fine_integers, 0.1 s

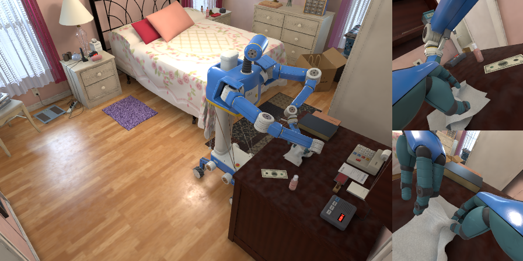R 632 -63 880, -30 0 -96, -2 100 1, 0, tips 14 41 122, 21 55 124, 4 57 124. L 540 -87 911, 17 -37 -91, -88 37 -31, 23, tips 15 -20 124, 15 -73 126, 6 -43 74. Base. Camera 1011 -1387 2121, -55 51 -66, 69 72 -2
63158,-6255,88012,376,-28412,-84,3,1427,4089,12232,2091,5505,12381,407,5680,12362,53979,-8701,91135,16187,-25469,6301,2285,1507,-2021,12428,1548,-7265,12573,643,-4346,7417,0,0,0

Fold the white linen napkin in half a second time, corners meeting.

63123,-6267,87945,378,-28415,-84,0,1637,4987,11909,2014,4926,12142,417,5430,12261,53430,-7551,91434,14187,-27004,6156,2274,1532,-1962,12415,1543,-7287,12575,641,-4346,7428,3,5,-3
